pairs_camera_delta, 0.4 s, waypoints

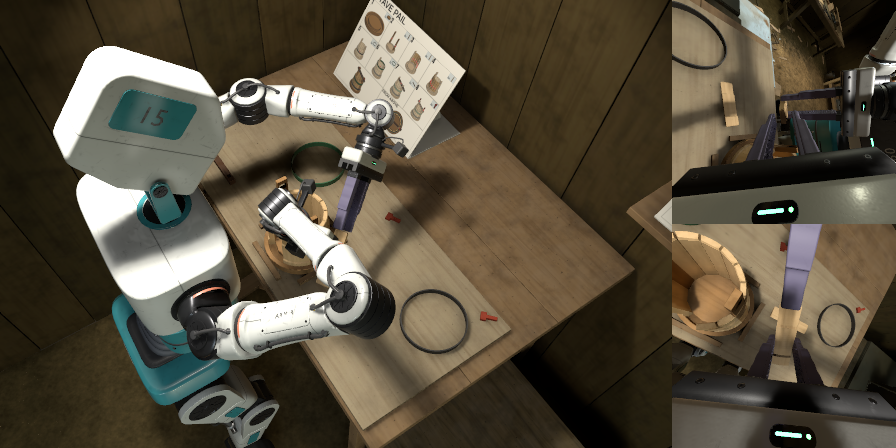R -14 82 1297, 36 43 83, 81 30 -51, 32. L 17 2 1302, -31 95 5, -50 -12 -86, 30. Base. Camera 1299, 0 -56 -83

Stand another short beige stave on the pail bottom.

R: position x=+0 y=+0 z=+0 grip=-32 | L: position x=-9 y=+32 z=+2 rotation rx=-0.6 ry=-0.3 rz=+0.3 | base forward=+0 left=+0 turn_left=+0.0
